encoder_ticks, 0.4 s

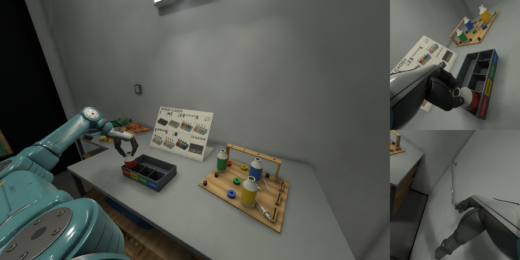R joints 32 88 47 121 104 -115 33, 332 -413 311, 0 0 -100, 100 0 0, 96, tips 15 -12 123, 21 106 124, 4 106 125. L joints 117 122 -80 72 110 -85 -56, 231 714 121, 5 1 -100, -99 13 -5, 16, tips 15 -31 124, 24 -62 125, 6 -62 125. Torso joints 180. Base. Head 55 21. Camera 179 76 451, 53 77 -35, 82 -57 0
2416,3052,2588,3430,3233,741,2429,96,15,-12,123,21,106,124,4,106,125,3379,3432,1141,2869,3301,1081,1409,16,15,-31,124,24,-62,125,6,-62,125,180,0,0,2048,2677,2284

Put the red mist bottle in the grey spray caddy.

2416,3052,2588,3430,3233,741,2429,96,15,-12,123,21,106,124,4,106,125,3379,3432,1140,2870,3301,1082,1410,23,15,-27,124,24,-65,125,6,-66,125,179,0,0,2048,2676,2284
